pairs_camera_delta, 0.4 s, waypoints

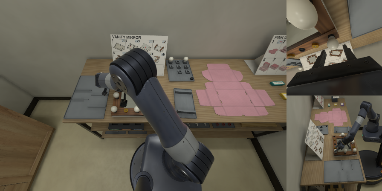R -184 -105 787, 11 -13 99, -99 -14 9, 57. Base. Camera 1515, 0 -53 -85

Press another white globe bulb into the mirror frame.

position x=+29 y=-62 z=-69 rotation rx=+0.3 ry=-0.3 rz=-0.1 | base forward=+0 left=+0 turn_left=+0.0
